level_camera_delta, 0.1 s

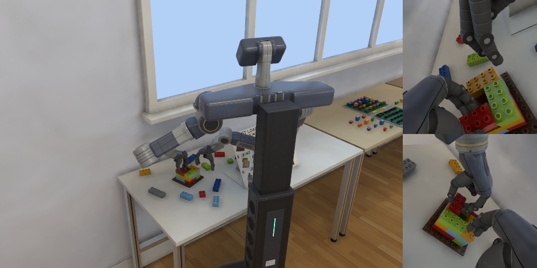R 11 1012 1612, 0 100 0, -79 0 61, 82, tips 15 -1 125, 24 95 126, 7 95 126, -10 40 66, -21 39 59. L -118 1067 1658, 1 100 0, -52 1 -85, 26, tips 17 -25 124, 24 -65 125, 6 -67 125, -10 -43 56, -22 -42 51. Base. Camera 1917, 0 46 89, 100 1 0

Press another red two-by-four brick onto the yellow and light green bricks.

R500500500500500500499t500500500m500500500r500500500l500500500 L501505499500500500485t503466487i498517494m500516493r500500500l500500500 B500500500
